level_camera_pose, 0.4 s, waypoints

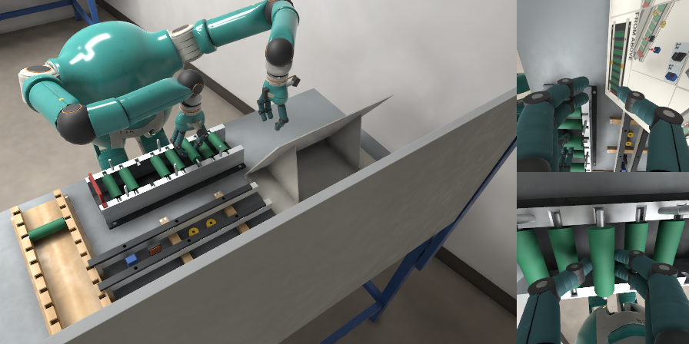R -165 888 871, -7 100 -7, -82 -10 -56, 24, tips 0 -21 145, 12 20 146, -12 20 146. L 83 801 915, 0 100 1, 55 1 -84, 35, tips 0 27 145, 12 -25 147, -12 -26 147. Base. Camera 984, 4 75 66, 100 -5 0
R459722468493600493418490444024t500500500i500500500m500500500 L521700479500600501555501416035t500500500i500500500m500500500 B500500500

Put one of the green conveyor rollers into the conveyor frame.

R459727468493600493418490444009t500511496i500491498m500493498
